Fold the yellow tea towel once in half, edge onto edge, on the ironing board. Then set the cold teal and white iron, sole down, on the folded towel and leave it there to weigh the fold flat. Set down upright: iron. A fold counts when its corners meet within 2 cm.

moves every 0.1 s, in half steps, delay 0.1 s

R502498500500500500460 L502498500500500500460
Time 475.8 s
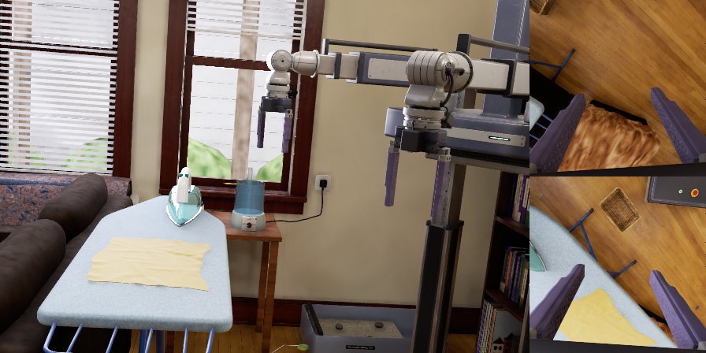C510 R511558696500600500576500435080e535496702 L571558527500600500576500435080e587496546

R495498495500494502460 L493498506500496500460
R483498487500486502460 L481498516498488502460
R466498477501476504500 L467498528497478505500
R452498469501468506460 L455498538497470507460
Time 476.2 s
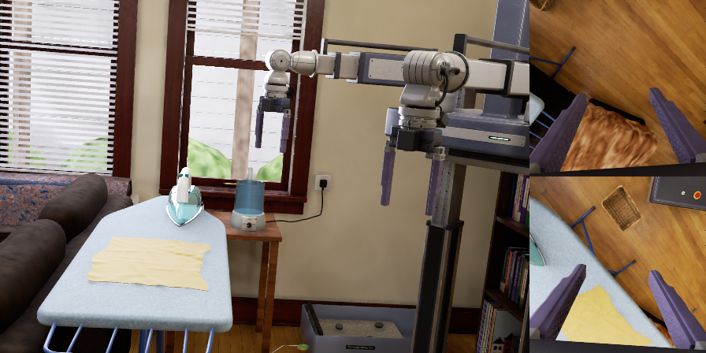C510 R507558693499600500582501442068e532496699 L567558530499600499581501442068e585496549

R447498464501464506460 L446498544497468507460
R447498462504462507500 L445498547497466507500
R447496462504462507500 L445498549499464506500
R447496462504462507500 L445496547500466508500
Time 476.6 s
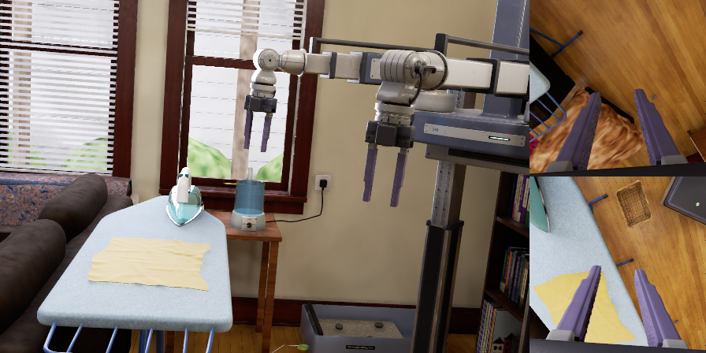C510 R496558686494600502594506466032e524496692 L556558539495600497593504463032e577496559

R446496460502462508500 L443496547500466510500
R444496459504462507500 L443496549500464510500
R444496461504462507500 L443496549502464508500
R444496459504462507500 L442496552502464510500
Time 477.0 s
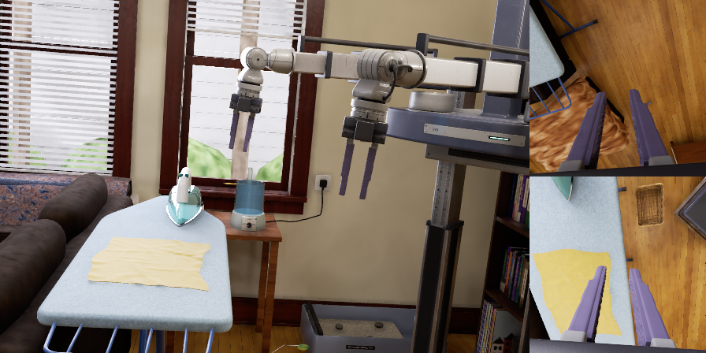C510 R484558678488599502599512493028e515496685 L543558549490599495599509488028e569496568

R446496458506462507500 L442496552502466510500
R446496458506462507500 L442496553504466509500
R446494458506462507500 L442496553504464509500
R446494458506462507500 L442494552504464511500
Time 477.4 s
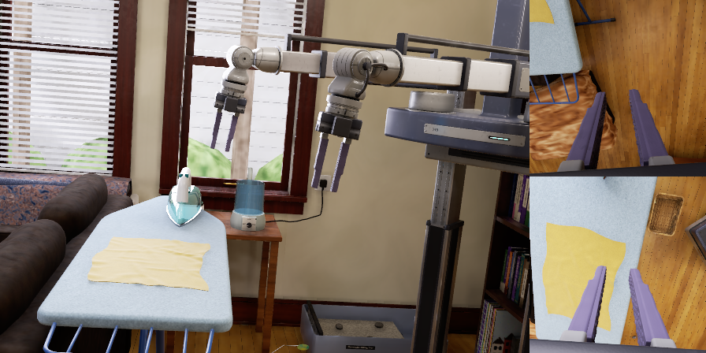C510 R472558669484599502597516521028e506496677 L531558560485599494598515513028e561496578

R444494457506462507500 L440494554506464511500
R444494457506464507500 L440494556506464511500
R444494457508464507500 L440494556506464511500
R446494457508462509500 L441494558508464510500
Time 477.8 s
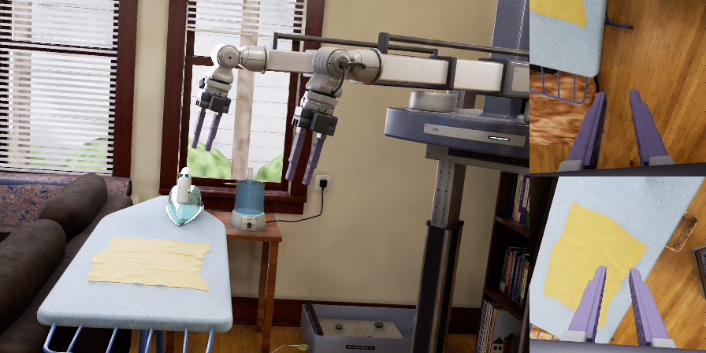C510 R460557661479598502587518546028e496496669 L518557572480598494590521539028e553496589

R446492457508462509500 L439494558511464512500
R446492457508464509500 L440494556511464512500
R443492455508464509500 L441492558510466510500
R445492455508462507500 L439492560510466510500
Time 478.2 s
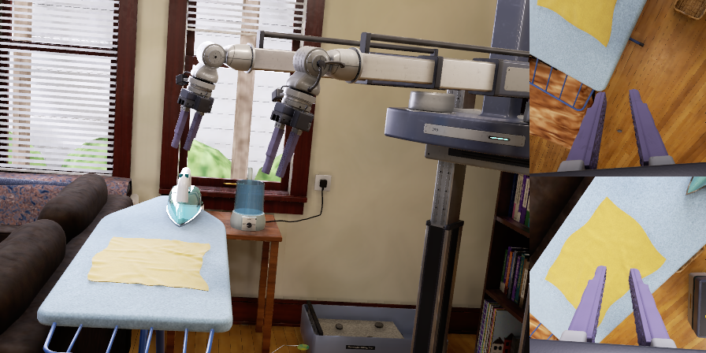C510 R448556651473596501570519569028e488496661 L505556584474596495575524562028e545496598

R446492457510464506500 L441492560512464510500
R446492457510464508500 L441492560513464512500
R446492457510464508500 L441492560513464512500
R446492457510464508500 L442492562515466511500
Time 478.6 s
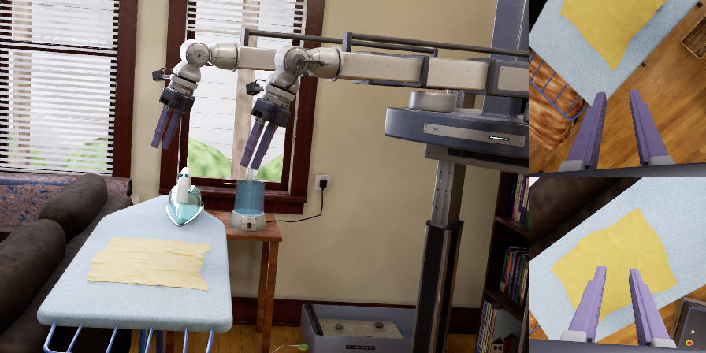C510 R436555643469595500549516586028e478495653 L493555596469595496555522580028e536495608

R445490455510464508500 L442492562516466509500
R447490454510466510500 L443492559516466509500
R449490456512466510500 L443492559516466509500
R449490456512466508500 L445490559517464511500
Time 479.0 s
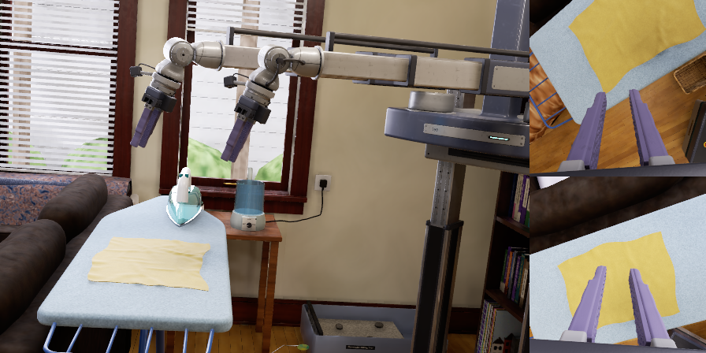C510 R424554633464593499525510596028e470495645 L480554609464593498532514593028e527495618

R448490456512466508500 L446490561516466509500
R448490458512468508500 L446490561518466508500
R457490462510472508500 L452492553516470507500
R467492468508476507500 L462492543514476507500
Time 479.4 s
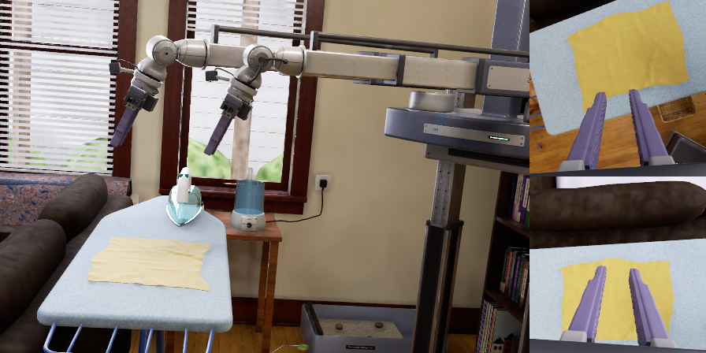C510 R413553625459591498502503600028e461495637 L469553622460592500508504600028e519495628

R479492480505484505500 L477492527509486504500
L494494511
R502494498
L504496501
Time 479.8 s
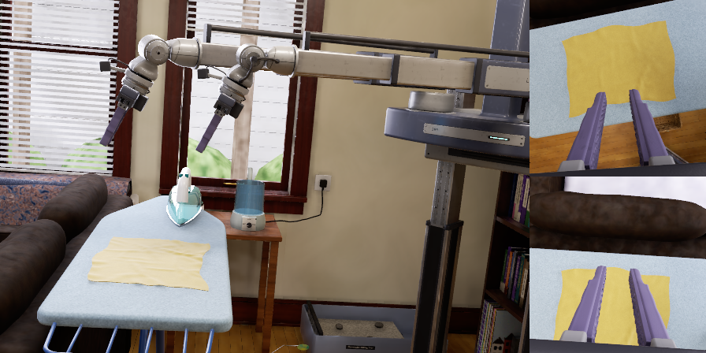C510 R410553622458591498495500600028e459495635 L466553625458591501502500600028e517495630

R504496499500500500500
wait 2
R504498501 L504498499
R504506501e500512500 L504506499e502512502
R502518500e500522500 L504518499e502522502
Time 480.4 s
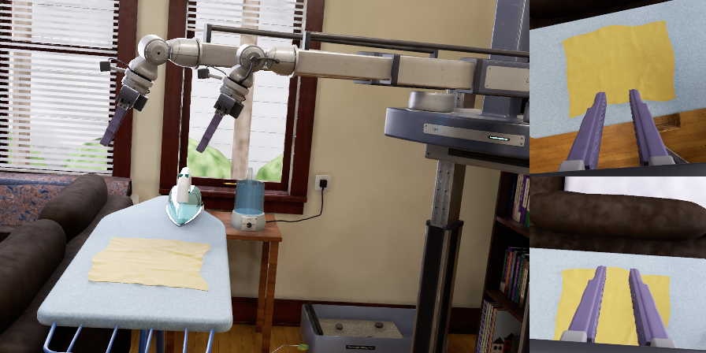C510 R410553622458591498495500600028e459496635 L466553625458591501502500600028e517496630

R502530500e500534498 L502530500e500534502
R502540500e498540498 L502540500e498540500
R504548499e498546498 L502548502e496546501
R504556499e492546500 L504556501e492546502
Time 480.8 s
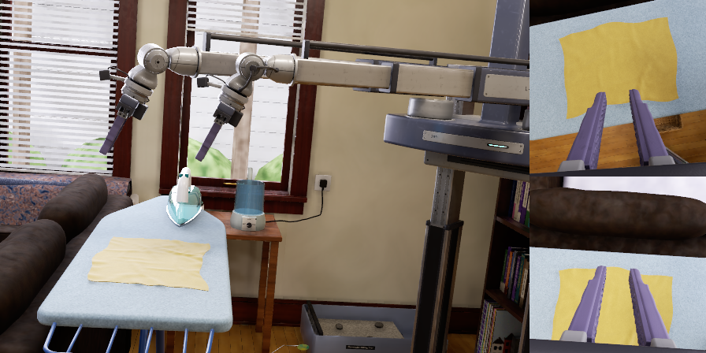C510 R410560622458591498495500600028e458504635 L466560625458591501502500600028e517504630

R504554501e494546499 L504554499e494546501
R502550502e498546500 L504552499e498546500
R504552499e498546500 L504552499e500546500
R504552499e498546498 L504552499e500546500
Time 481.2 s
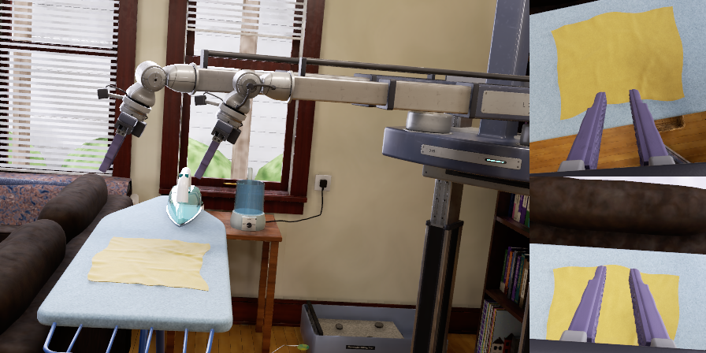C510 R410571622459591498495500600028e458514635 L466571625460592501502500600028e516514630

R504550499e500546500 L502550500e500546500
R502550500e500546500 L502550502e500546502
R502552500e498546498 L502552502e498546502
R502552500e498546500 L502552500e498546500
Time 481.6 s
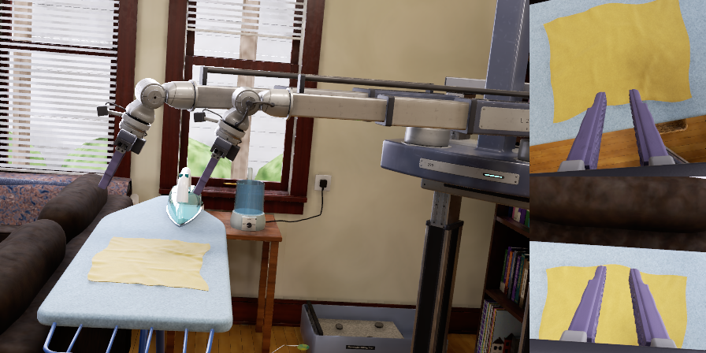C510 R410581622459591498495500600028e458524635 L466581625460591501502500600028e516524630

R504550501e500546500 L502550500e500546500
R504552501e500546500 L504552499e500546500
R504552499e500546500 L504552501e500546500
R502550500e498546498 L504550499e500546500
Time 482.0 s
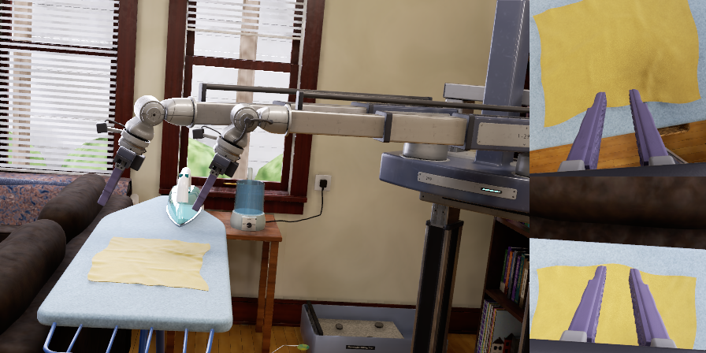C510 R410591622460591498495500600028e458534635 L466591625460591501502500600028e516534630

R502552500e498546500 L502552500e500546500
R504552499e498546500 L502552500e498546500
R504550499e500546500 L502550500e500546502
R502542502e506546501 L504544501e506546501
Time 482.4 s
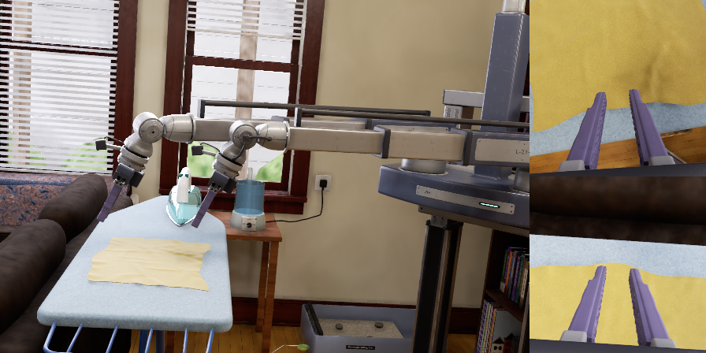C510 R410601622460591498495500600028e458544635 L466601625460592501502500600028e516544630

R502532502e508540500 L504532501e511540502
R504518499e504524499 L504518499e506524501
hold
hold
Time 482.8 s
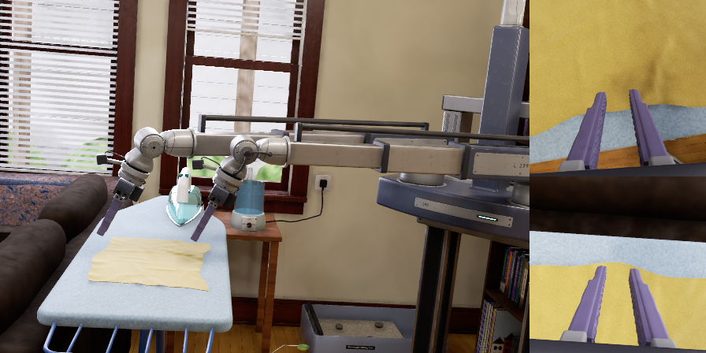C510 R410607622458591498495500600028e459550635 L466607625458591501502500600028e517550630

hold
R502502502e500506500 L502502502e500506502
R502516502e500520500 L502516502e502520502
R502534500e498536500 L502534500e500536500
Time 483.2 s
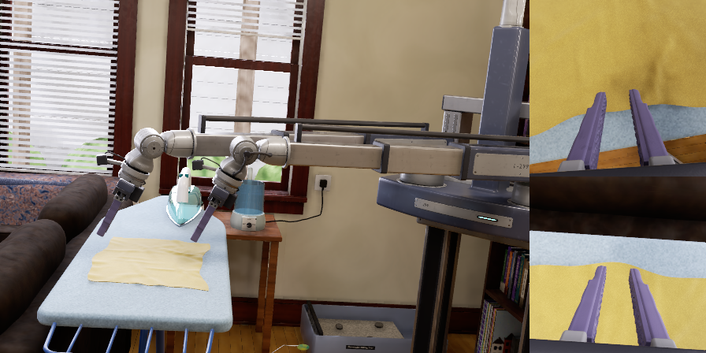C510 R410608622458591498495500600028e459551635 L466608625458591501502500600028e517551630

R502546500e498546498 L502546500e498546500
R502546500e498548500 L504548499e500548500
R504538499e502544500 L504538499e504544501
R504522499e502526500 L504522499e504526501
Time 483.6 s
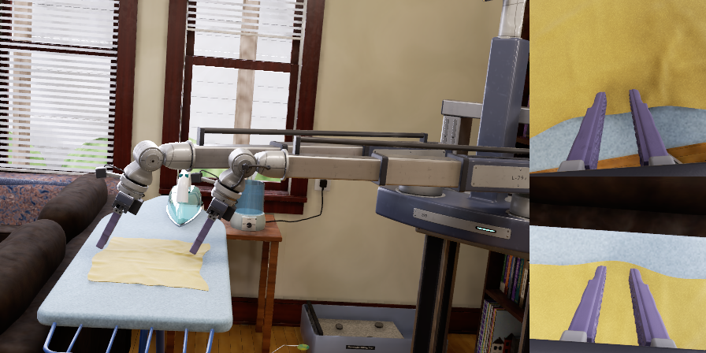C510 R410617622458591498495500600028e459561635 L466617625458591501502500600028e517561630

hold
R502494502
L502494502
hold
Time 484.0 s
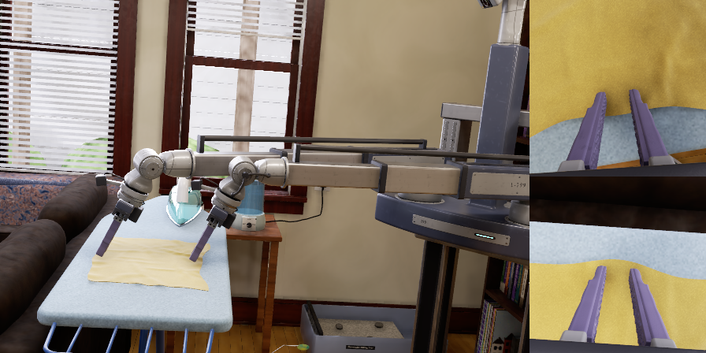C510 R410619622458591498495500600028e459562635 L466619625458591501502500600028e517562630

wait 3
R502498500 L502498500
R502500500 L502500500
R504502499 L502502500
R504502499 L504502499
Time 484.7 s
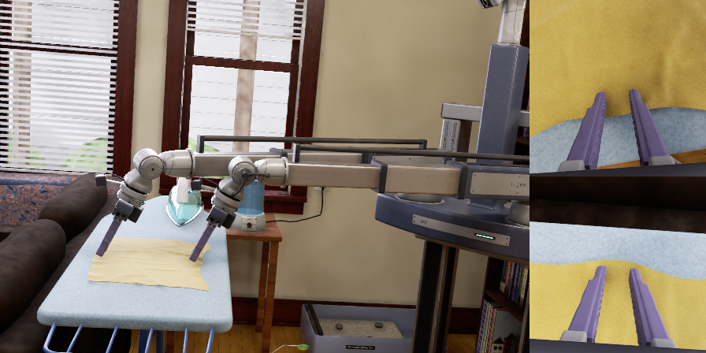C510 R410620622458591498495500600028e459563635 L466620625458591501502500600028e517563630

R504502499 L504504499
R502504500 L502504500
R502506500 L502506500
R502506500 L502506500
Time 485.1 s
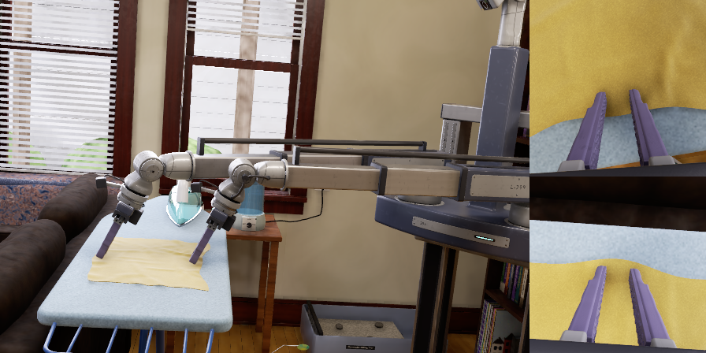C510 R410621622458591498495500600028e459565635 L466621625458591501502500600028e517565630

R502506502 L502506502
R502496500e500498500 L502496500e500498500
hold
hold
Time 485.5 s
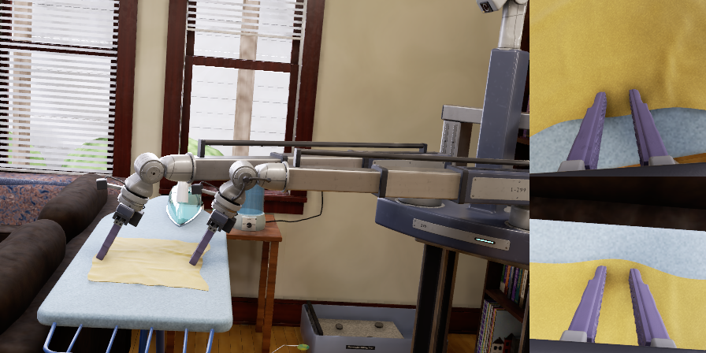C510 R410622622458591498495500600028e459565635 L466622625458591501502500600028e517565630

hold
hold
hold
R502498500 L502498500
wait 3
L502500500
R502500500
hold
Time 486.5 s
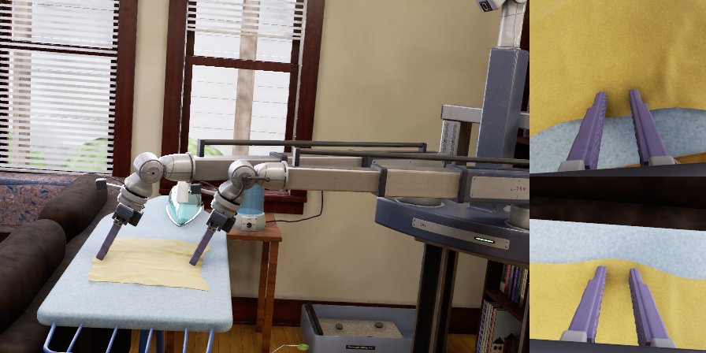C510 R410622622458591498495500600028e459565635 L466622625458591501502500600028e517565630

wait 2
R502500500500500500490 L502500500500500500490
R502500500500500500490 L502500500500500500490
R502500500500500500490 L502500500500500498490
hold
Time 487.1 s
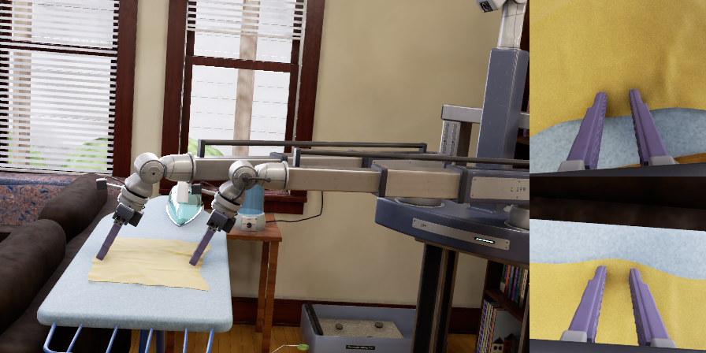C510 R410622622457590498495500600024e459565635 L466622625458591501502500600024e517565630

R500500500500500498490 L502500498500500498490
R500500498500500500491 L502500498500500500491
R500500498500500500493 L502500498500500500493
L502500498500500500495
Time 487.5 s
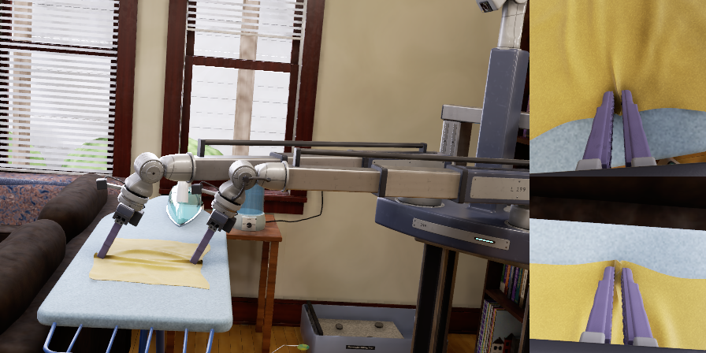C510 R410622622458591498495500600005e459565635 L466622625458591501502500600005e517565630

R500500498500500500495
hold
hold
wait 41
R500500500489502498500 L501500494487502499500
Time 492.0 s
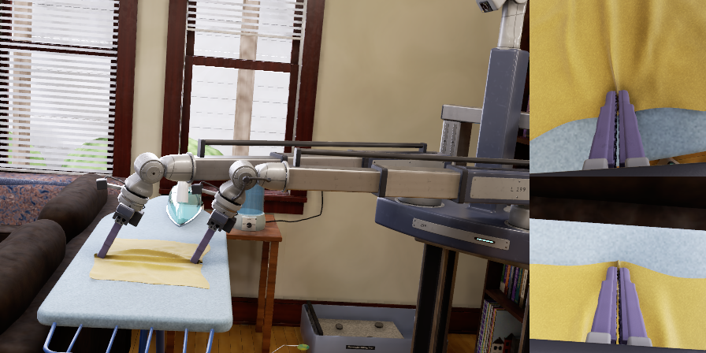C510 R410622622458591498495500600002e459565635 L466622625458591501502500600002e517565630

R500498502477504499500 L500498490475504499500
R498494502469506499500 L499494486467506501500
R498488500463506498500 L499488478464506502500
R499482494461506498500 L500482473460506503500
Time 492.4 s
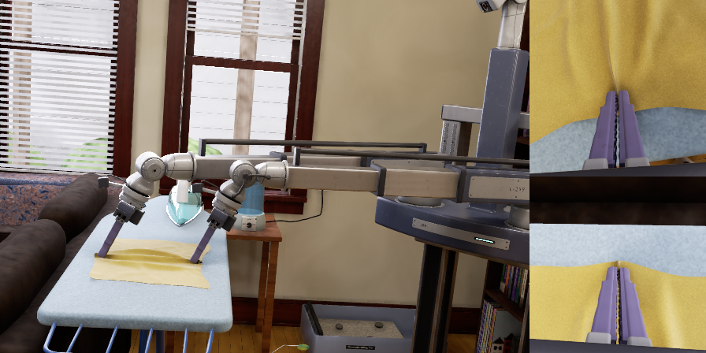C510 R410622623458590485498516599002e459565644 L466621624457590488506516599002e518565637

R500474490459506501500 L501474475460508503500
R501466487459508501500 L502468473460506503500
R502460483459508501500 L501462469460506503500
R502456479462506502500 L501456467460506505500
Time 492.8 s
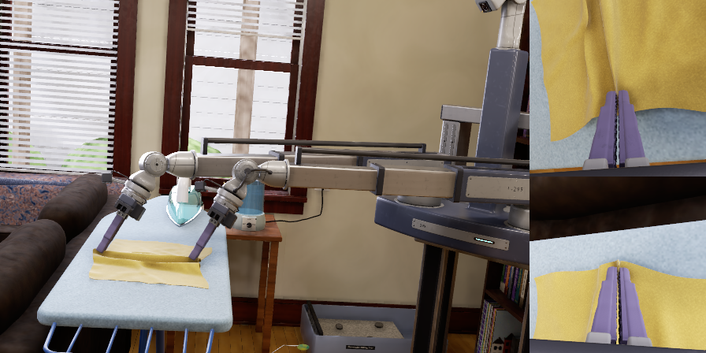C510 R410617620457582462503543590002e460565654 L466617618454582465509543590002e520565644

R500454473462504502500 L500452463460506505500
R500450469462504502500 L502450461460506505500
R500448469462504502500 L500448461460506503500
R501444467462502502500 L499446459460506503500
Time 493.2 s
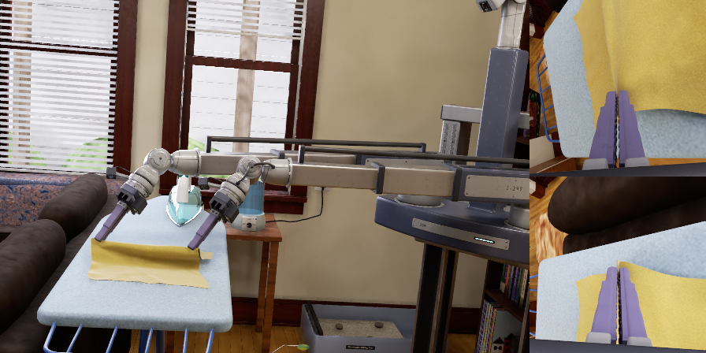C510 R409608615454569443505566575002e462565660 L465608611450568447512566574002e522565647

R502440463462502504500 L499442457460506503500
R501438459462502504500 L501438457460506503500
R501436457462502504500 L501436457460504503500
R501434457464500504500 L501436457459504501500
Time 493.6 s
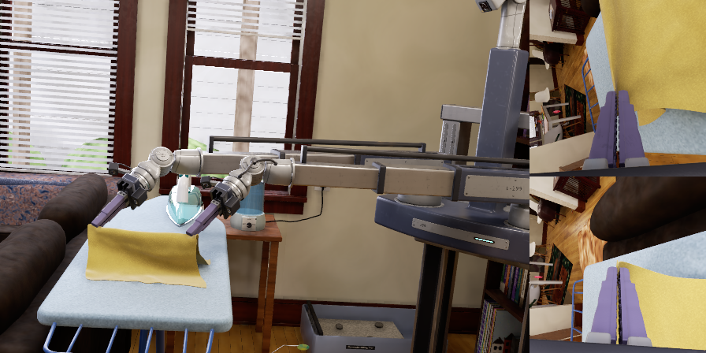C510 R409597607452551428505583555002e463565660 L465597602447550432514585552002e523565648

R501432457464500504500 L500434455461504498500
R500432455463502500500 L502434454461504498500
R501436457464502495500 L501436457465502499500
R501446465468502493500 L501446465469502500500
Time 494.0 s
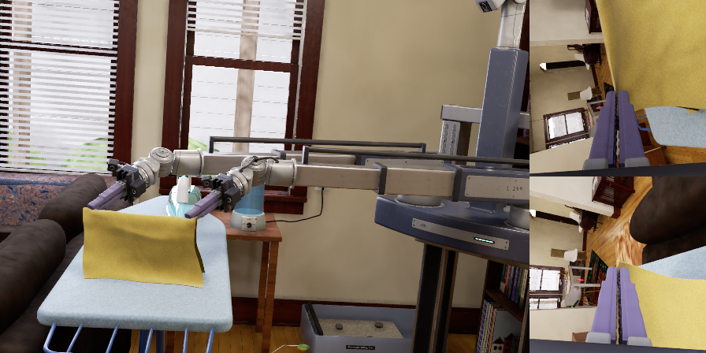C510 R408585598451531418505594532002e463565657 L464585593445531422516595526002e524565644

R501458475476502493500 L501460475477502499500
R503474485487502497500 L503476487487500499500
hold
R504494499498500500500
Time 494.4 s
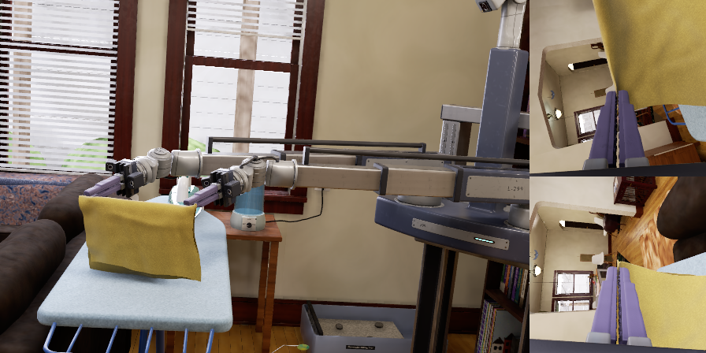C510 R408578593451520415509598519002e462565656 L464578588445521419517598514002e524565643

hold
hold
hold
hold
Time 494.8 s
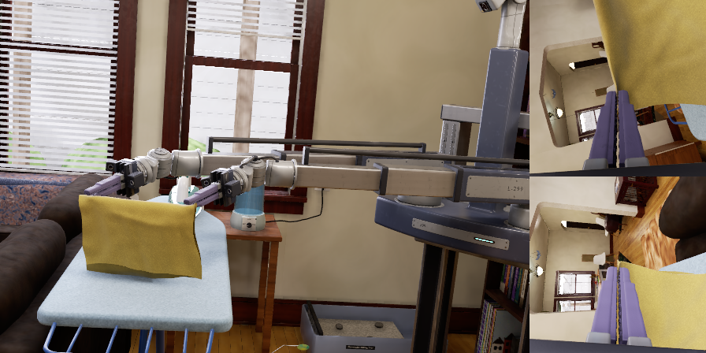C510 R408578593451520415509598518002e462565656 L464578588445520419516598513002e524565643

R504496499 L504496501
hold
hold
R504494501
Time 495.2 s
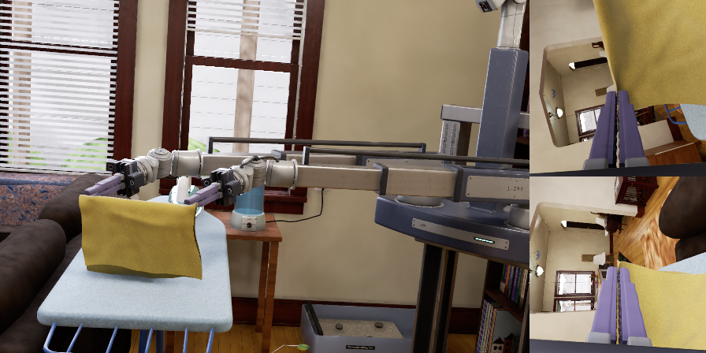C510 R408578593451520415509598518002e463565656 L464578588445520419516598513002e524565643

hold
hold
R502496500
hold
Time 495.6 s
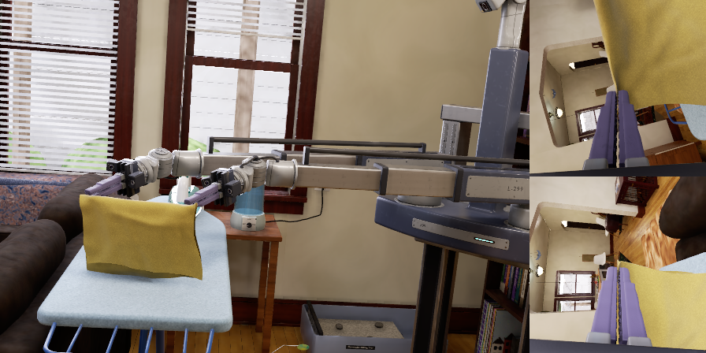C510 R408578593451520415509598518002e463565656 L464578588445520419516598513002e524565643

hold
hold
hold
hold
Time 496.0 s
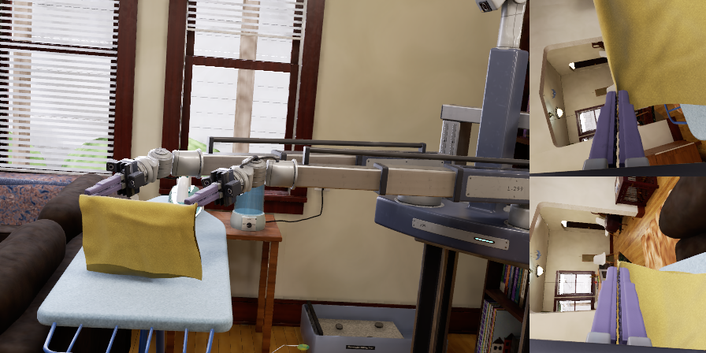C510 R408578593451520415509598518002e463565656 L464578588445520419516598513002e524565643

hold
hold
hold
hold
